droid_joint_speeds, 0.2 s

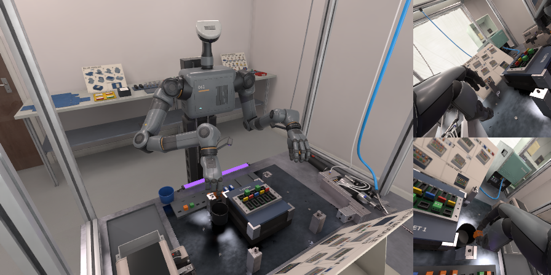R joints 24 41 -34 118 16 -93 64, 566 -191 135, -1 0 -100, 96 -30 -1, 1, tips 15 34 123, 25 58 124, 6 45 63, -14 43 56. L joints -4 13 -2 130 29 -61 -11, 549 205 163, 42 -20 -88, -81 35 -47, 55, tips 17 -11 124, 27 -82 125, 6 -83 125, -16 -84 121. Torso joints 672. Base. Camera 1126 -445 692, -82 33 -47, 38 92 -3

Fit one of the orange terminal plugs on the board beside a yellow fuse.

[0.62, -0.44, -0.35, -0.48, -0.05, -0.21, 0.18, 1.00, 0.000, 0.000, 0.000, 0.000, 0.000, 0.000, 0.000, 0.000, 0.000, 0.000, 0.000, 0.000, -0.01, 0.00, 0.00, 0.00, 0.00, 0.01, -0.01, 0.42, 0.000, 0.000, 0.000, 0.000, 0.000, 0.000, 0.000, 0.000, 0.000, 0.000, 0.000, 0.000, 0.004, 0.000, 0.000, 0.00]
